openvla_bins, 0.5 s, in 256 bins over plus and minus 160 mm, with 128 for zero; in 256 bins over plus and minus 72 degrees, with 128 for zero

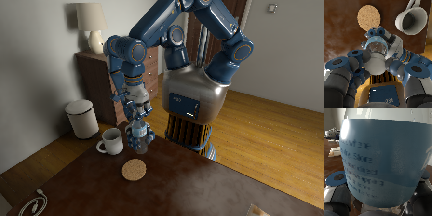R -80 134 640, 34 54 -77, -94 18 -28, 17, tips 0 -21 113, 15 18 114, -16 18 114. L -94 12 586, -2 83 56, -77 -37 52, 22, tips 0 22 115, 17 -20 116, -18 -24 117. Camera 1271, 2 -82 -57

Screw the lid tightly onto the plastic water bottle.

128 128 128 128 128 128 3 128 128 128 128 128 128 128 128 128 130 127 130 127 195 174 15 128 128 128 128 128 128 128 128 128
